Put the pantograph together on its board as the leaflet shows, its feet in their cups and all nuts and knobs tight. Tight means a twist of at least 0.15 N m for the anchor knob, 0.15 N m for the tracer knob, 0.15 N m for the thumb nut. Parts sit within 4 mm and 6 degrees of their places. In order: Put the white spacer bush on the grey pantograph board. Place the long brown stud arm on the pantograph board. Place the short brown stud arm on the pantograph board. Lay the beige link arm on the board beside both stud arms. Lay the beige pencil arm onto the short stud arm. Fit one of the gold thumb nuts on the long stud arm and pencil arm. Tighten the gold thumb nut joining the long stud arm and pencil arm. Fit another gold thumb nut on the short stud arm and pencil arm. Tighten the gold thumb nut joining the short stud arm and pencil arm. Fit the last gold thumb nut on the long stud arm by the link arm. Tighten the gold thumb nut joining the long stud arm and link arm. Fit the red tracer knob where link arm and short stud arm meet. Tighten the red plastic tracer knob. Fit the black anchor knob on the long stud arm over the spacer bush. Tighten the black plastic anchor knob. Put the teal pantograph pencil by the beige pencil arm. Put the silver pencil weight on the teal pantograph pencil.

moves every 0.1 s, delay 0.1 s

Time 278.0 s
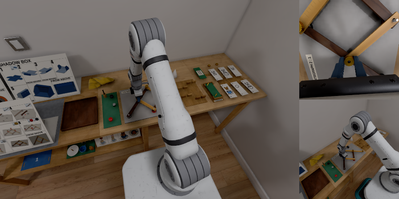C552 R479688396501600499520499402024e498552350 E486553

R500500500500541500500
R500500500500540500500
R500500500500540500500
R500500500500535500500
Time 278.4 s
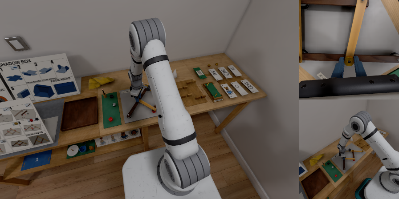C552 R479688396500600499462499408024e498552350 E486553

R500500500500521500500
hold
hold
R500500500500500500514
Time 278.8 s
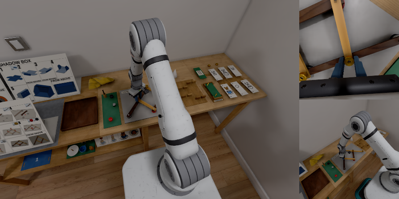C552 R480688396499600499434499425024e498552350 E486553

hold
hold
hold
hold
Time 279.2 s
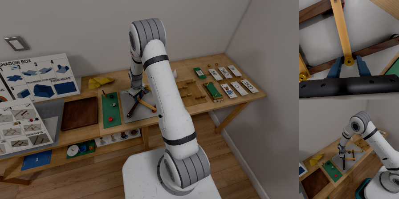C552 R480688396499600499433499425038e498552350 E486553

hold
R500499500501500500500
hold
R500500500501500500500
R500500500
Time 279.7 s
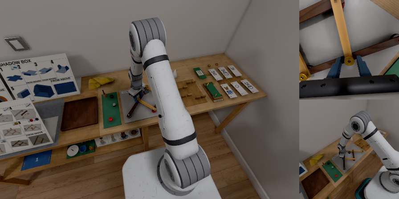C552 R480687396499600500433499425038e498551350 E486553

hold
hold
R500500500500487500500
R500500499500463500500
R501500499500445500500
